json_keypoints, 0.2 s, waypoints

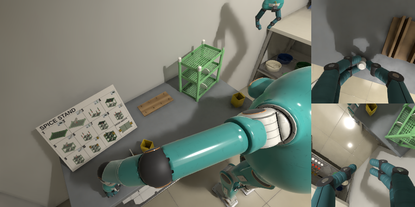R 421 -337 376, 0 0 -100, 73 68 0, 28, tips 0 -23 145, 12 22 146, -12 22 147. L 256 731 23, 8 13 -99, 21 -97 -11, 7, tips 0 12 144, 12 -12 145, -12 -12 146. Base. Camera -89 596 883, 60 -26 -76, -52 -85 -12
{"right": {"points": [420.7, -337.2, 495.9, 403.2, -353.6, 375.9, 438.4, -320.8, 375.9], "thumb": [0.0, -23.2, 145.1], "index": [11.5, 22.2, 146.2], "middle": [-11.5, 21.8, 146.6]}, "left": {"points": [246.3, 716.3, 141.1, 259.2, 718.1, 21.1, 253.4, 744.7, 23.9], "thumb": [0.0, 12.4, 144.2], "index": [11.5, -11.8, 145.4], "middle": [-11.5, -12.3, 145.8]}, "base": [0.0, 0.0, 0.000]}

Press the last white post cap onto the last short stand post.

{"right": {"points": [420.1, -338.4, 496.2, 404.4, -353.5, 375.8, 438.9, -321.2, 376.6], "thumb": [0.0, -22.4, 144.6], "index": [11.5, 21.4, 146.1], "middle": [-11.5, 21.5, 145.7]}, "left": {"points": [246.3, 716.8, 142.0, 258.5, 722.2, 22.3, 254.3, 741.6, 24.5], "thumb": [0.0, -14.5, 128.7], "index": [11.5, 8.9, 135.6], "middle": [-11.5, 10.8, 134.7]}, "base": [0.2, 0.3, 0.000]}
